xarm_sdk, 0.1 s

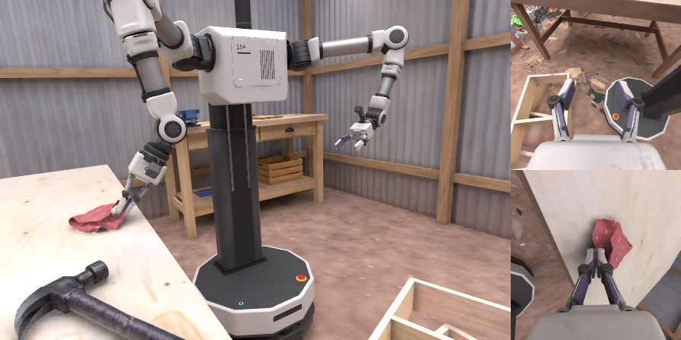R 396 -543 809, -5 -59 -81, -7 -80 59, 2. L 339 252 853, 15 -89 -43, -99 -17 0, 70. Camera 1146 -615 1035, -84 49 -22, 51 86 -6
right.set_servo_cartesian([396.2, -543.2, 808.6, 143.8, 0.0, -5.2])
right.set_gripper_position(14)
left.set_servo_cartesian([339.1, 252.3, 852.8, -179.9, -64.6, -80.3])
left.set_gripper_position(620)

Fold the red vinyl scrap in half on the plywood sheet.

right.set_servo_cartesian([396.1, -541.8, 808.3, 143.4, 0.1, -5.2])
right.set_gripper_position(104)
left.set_servo_cartesian([339.7, 252.9, 852.2, -180.0, -64.6, -80.2])
